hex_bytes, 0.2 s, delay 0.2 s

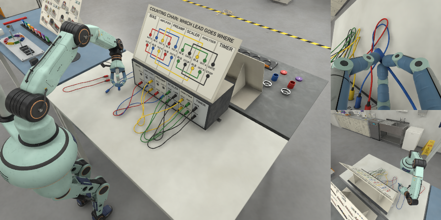R -269 847 1014, 13 56 -82, -12 83 54, 7, tips 0 -19 147, 8 -2 141, -8 -2 140. Base. Camera 925, 0 72 69, 100 0 0

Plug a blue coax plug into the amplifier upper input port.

77776B8498555E3624EFF800800800800800800800800800800800800
